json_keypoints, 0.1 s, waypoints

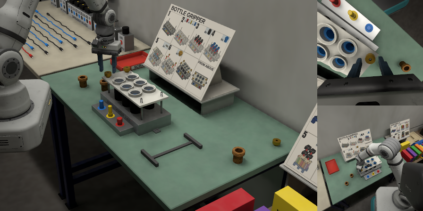R 371 373 981, 0 0 -100, -95 32 0, 44. Base. Camera 451 -1243 1731, 7 86 -50, 100 -8 1
{"arm": {"points": [370.8, 373.5, 1100.6, 401.7, 363.0, 980.7, 340.8, 383.8, 980.5]}, "base": [0.0, 0.0, 0.000]}

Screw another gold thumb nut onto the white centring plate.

{"arm": {"points": [448.1, 372.2, 1127.5, 481.6, 386.2, 1007.5, 412.1, 365.8, 1007.6]}, "base": [-1.1, 0.0, 0.000]}
